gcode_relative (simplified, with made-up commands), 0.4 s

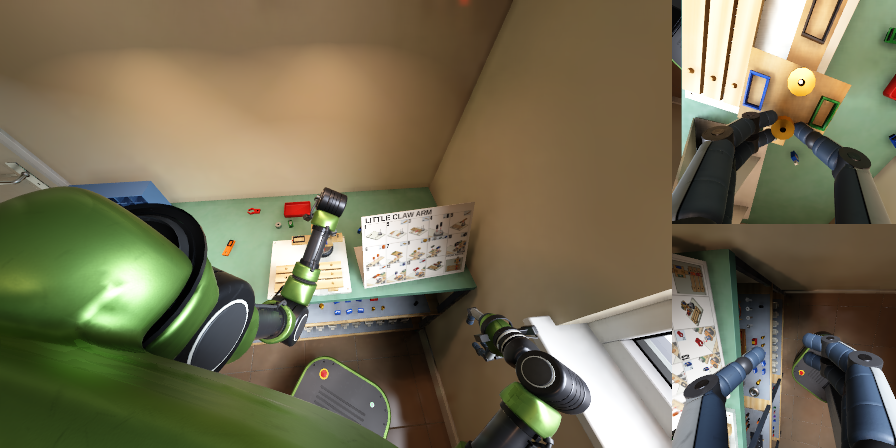R 400 -241 982, 26 -1 -97, -75 -63 -19, 41, tips 0 -30 145, 12 28 147, -12 29 147. L 540 303 948, 0 -2 -100, 68 73 -1, 17, tips 0 19 145, 12 -16 147, -12 -16 147. Base. Camera 99 35 1655, 54 28 -79, 46 -89 0

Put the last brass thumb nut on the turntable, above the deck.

T1 G91 G1 X0.0 Y0.0 Z0.0 A0.0 B0.0 C0.0 S41.7
T2 G91 G1 X0.0 Y-0.9 Z-1.5 A0.0 B0.0 C0.0 S2.6
T2 M100 (thumb) 0.0 2.7 1.0
T2 M100 (index) 0.0 -1.8 0.8
T2 M100 (middle) 0.0 -2.7 0.9
